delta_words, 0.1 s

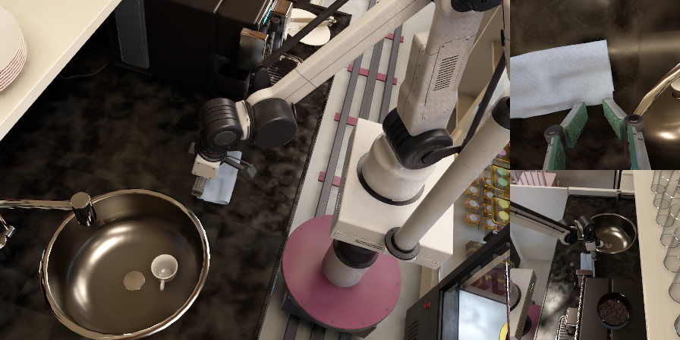R -33 909 596, -17 99 3, -21 0 -98, 23. Base. Camera 1842, 9 81 58, 99 -11 0

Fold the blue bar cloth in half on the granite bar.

R right 7 down 1 near 1 B500500500
